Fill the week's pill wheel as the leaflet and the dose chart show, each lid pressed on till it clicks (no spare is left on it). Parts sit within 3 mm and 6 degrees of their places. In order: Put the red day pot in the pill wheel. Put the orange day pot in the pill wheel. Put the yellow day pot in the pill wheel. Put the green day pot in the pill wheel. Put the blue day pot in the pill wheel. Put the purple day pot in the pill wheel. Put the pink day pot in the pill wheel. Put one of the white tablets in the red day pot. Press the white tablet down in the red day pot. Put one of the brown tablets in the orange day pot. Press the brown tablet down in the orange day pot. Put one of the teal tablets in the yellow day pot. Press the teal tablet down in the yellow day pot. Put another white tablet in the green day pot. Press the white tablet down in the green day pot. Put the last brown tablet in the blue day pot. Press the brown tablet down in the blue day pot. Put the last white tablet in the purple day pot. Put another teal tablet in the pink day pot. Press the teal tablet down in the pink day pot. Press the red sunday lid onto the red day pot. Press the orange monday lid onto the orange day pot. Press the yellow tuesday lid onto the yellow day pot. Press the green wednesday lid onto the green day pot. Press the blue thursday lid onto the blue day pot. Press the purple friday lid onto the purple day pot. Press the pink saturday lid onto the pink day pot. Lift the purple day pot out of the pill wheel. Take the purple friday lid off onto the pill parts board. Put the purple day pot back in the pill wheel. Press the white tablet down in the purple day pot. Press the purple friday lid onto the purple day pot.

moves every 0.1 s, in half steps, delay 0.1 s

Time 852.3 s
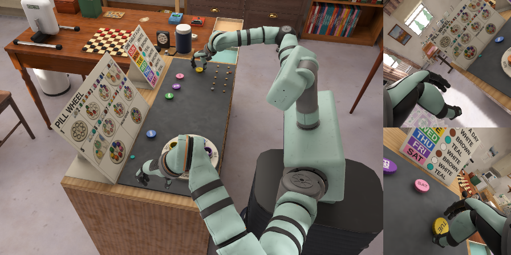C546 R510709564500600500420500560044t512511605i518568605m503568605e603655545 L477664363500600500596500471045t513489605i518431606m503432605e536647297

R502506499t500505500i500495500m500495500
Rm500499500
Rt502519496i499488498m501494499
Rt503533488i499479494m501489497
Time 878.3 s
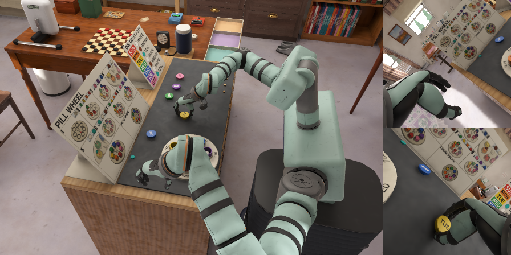C546 R493711480500600500404500529036t513515605i518563606m503563606e558675535 L477664363500600500596500471045t513489605i518431606m503432605e536647297

R502494500t503533488i499479494
R502482499t503530490i499481495m501488497
R502466492t502525492i500483496m501490497
R498456481t501520494i500486497m501492498
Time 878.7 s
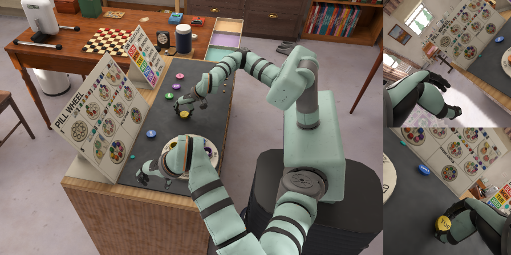C546 R493709480500600500404500529032t513518604i517562605m503563605e558675535 L477664363500600500596500471045t513489605i518431606m503432605e536647297

R496454468t501515497i500490498m500494499
R494456451t501511498i500493499m500495499
R491462436t501508498i500495499m500496499e445482454
R487472421t501506499i500496499m500497499e438486442
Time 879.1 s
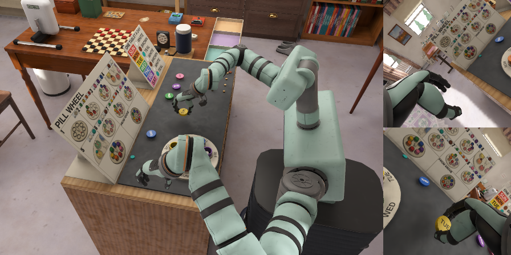C546 R492700473500600500404500529033t513517604i518562605m503563605e552669530 L477664363500600500596500471045t513489605i518431606m503432605e536647297

R485480410t500505499i500497499e436484433
R486488406t500509499i499495499e440484426
R486496406t501514497i499492499m500495499e445490423
R487498412t501521495i499488498m500493498e453494425
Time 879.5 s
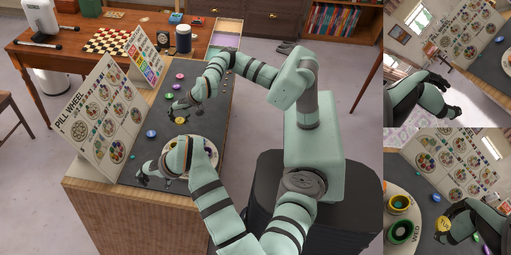C546 R488697454501600500404501529034t513516604i518562605m503562605e538664516 L477664363500600500596500471045t513489605i518431606m503432605e536647297

R490502421i500487498e463500433
R492504438e473506444
R495508453t501517496i500489497
R497510470t501515497i499491498m501494499
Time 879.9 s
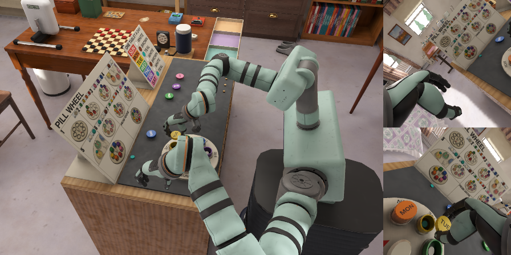C546 R485697436501600501404501529033t513517604i518562605m503562605e530662500 L476664363500600500596500471045t513489605i518431606m503432605e536647297

R500506484t501513498i499492499m501495499
R501504494t501512498i499493499
Rt501511498i500493499
Rt501510498i500494499m500496499
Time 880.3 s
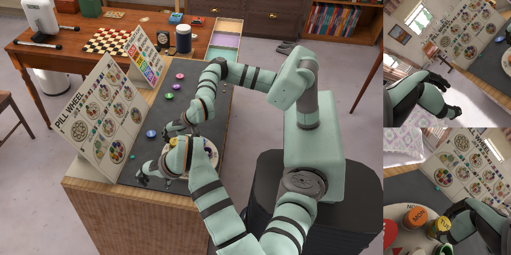C546 R485700432500600500404500529033t513516604i518562606m503562605e528664496 L477664363500600500596500471045t513489605i518431606m503432605e536647297

Rt501508499i500495499
Ri500496499m500497499
Rt501507499
Rt500509498
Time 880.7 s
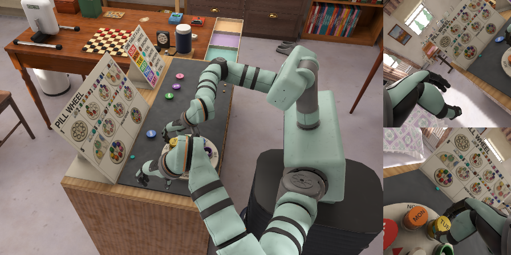C546 R485700432500600500404500529034t513516605i518562605m503562605e528664496 L477664363500600500596500471045t513489605i518431606m503432605e536647297

Rt501511498i499494499m500496499
Rt501514497i499492498m500495499
Rt501516497i499490498m500494499
hold
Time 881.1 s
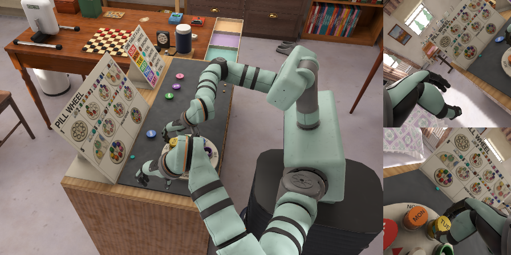C546 R485700432500600500404500529033t513516604i517562605m503562605e528664496 L477664363500600500596500471045t513489605i518431606m503432605e536647297

hold
R503506503t501514497i500491498
R501514502t500513498i500492499
R501514502t500512498i500493499m501495499
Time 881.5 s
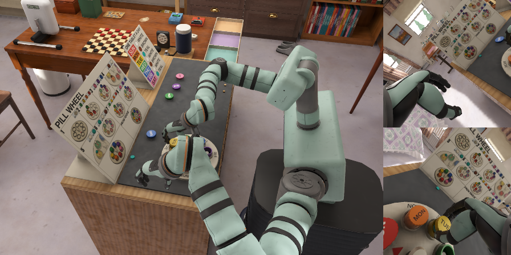C546 R485701432500600500404500529033t513517604i518562605m503562605e528664497 L477664363500600500596500471045t513489605i518431606m503432605e536647297

R501510502t500511498
R504506501t500510498i500494499m501496499
R504506501t500509498i500495499
Rt500508499m500497499
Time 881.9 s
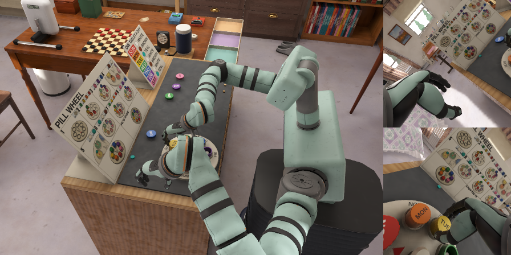C546 R485703432500600500404500529033t513516604i518562605m504563606e528666497 L477664363500600500596500471045t513489605i518431606m503432605e536647297

hold
Rt501513498i499492499m500495499
Rt501516496i499491498m500494498
Rt501513498i499493499m500496499
R504500501t500504500i500498500m500499500
R503498503t500499500i500501500m500501500
R501496502t500498500i500501500m500501500
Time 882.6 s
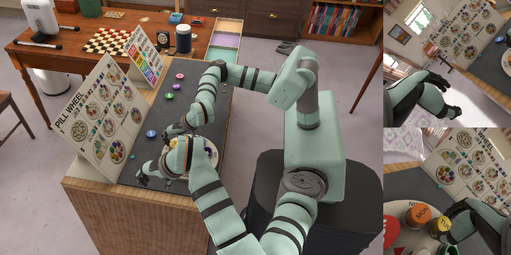C546 R485704432500600500404500529034t513516605i518562605m503563605e528666497 L477664363500600500596500471045t513489605i518431606m503432605e536647297

Rt500498500i500502500m500502500
R502492500t500498500i500503500m500503500
R501488502t500495500i500506500m500505500
R501486504
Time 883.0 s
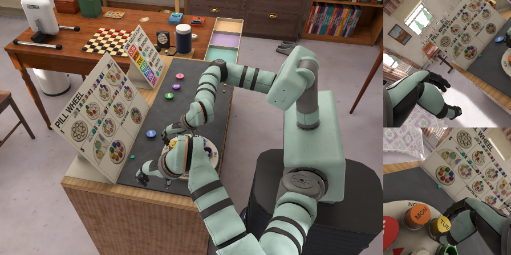C546 R484703432500600500404500529039t513513605i518565605m503565605e528666497 L477664363500600500596500471045t513489605i518431606m503432605e536647297

R502486507t500497500m500503500
R502484519
R500482533500502500500
R498484551
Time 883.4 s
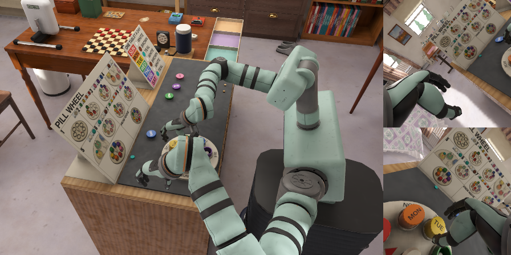C546 R484700435500600500404500529047t513510605i518569605m503569605e529665498 L477664363500600500596500471045t513489605i518431606m503432605e536647297

R496486567500504500500
R494490583e529518557
R491492595500504500500e536524562
R491496603500506500500e540522563
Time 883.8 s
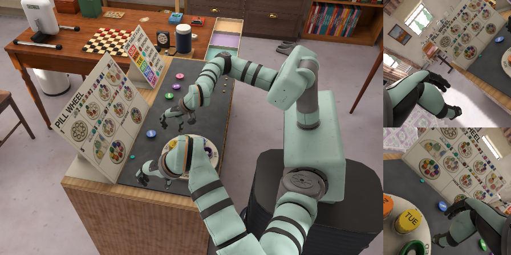C546 R482698453500600500405500532047t513509605i518569605m503569605e536666513 L477664363500600501596500471045t513489605i518431606m503432605e536646297

R491498605500506500500e543520560
R490498607502506500500e546518555
R490496607502506500500e548516549
R493496605500506500500
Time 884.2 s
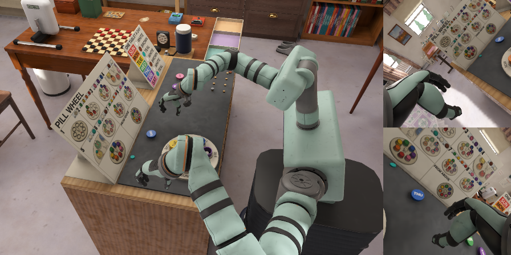C546 R479698474500600500406500535047t513509605i518569605m503569605e544669523 L476664363500600500596500471045t513489605i518431606m503432605e536647297

R493498603500506500500
R491504603502506500500
R490510599502506500500
R492518584
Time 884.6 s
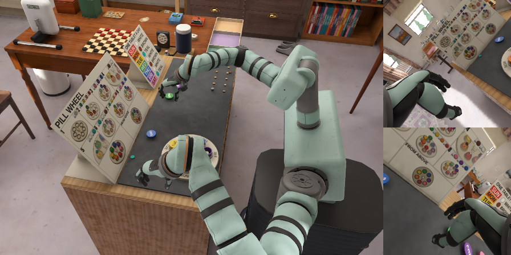C546 R477699497500600500408500539047t513509605i518569605m503569605e554671532 L477664363500600500596500471045t513489605i518431606m503432605e536646296

R495522569500504500500
R498520551
R500520535
R500512518
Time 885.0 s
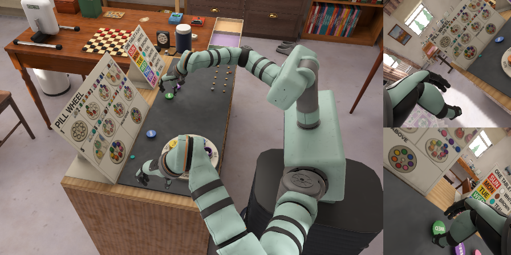C546 R475704511501600500409501541047t513509605i518569605m503569605e560674536 L477664363500600500596500471045t513489605i518431606m503432605e536646297

R501506506
hold
hold
hold
hold
